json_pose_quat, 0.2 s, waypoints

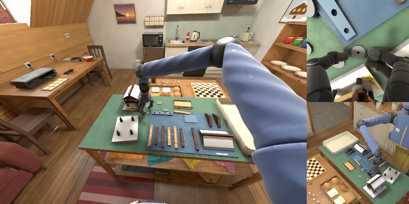R 764 71 851, 0 0 -100, -77 63 0, 48, tips 0 -36 159, 15 34 160, -15 34 160. Base. Camera 142 -28 1479, 76 5 -65, 4 -100 -2
{"arm": {"position": [0.764, 0.071, 0.851], "rotation": [0.000, 0.428, -0.904, 0.000], "gripper": 0.048, "thumb": [0.000, -0.036, 0.159], "index": [0.015, 0.034, 0.160], "middle": [-0.015, 0.034, 0.160]}, "base": [0.000, 0.000, 0.000]}

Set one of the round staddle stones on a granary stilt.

{"arm": {"position": [0.763, 0.071, 0.839], "rotation": [0.000, 0.434, -0.901, -0.001], "index": [0.015, 0.035, 0.160]}}
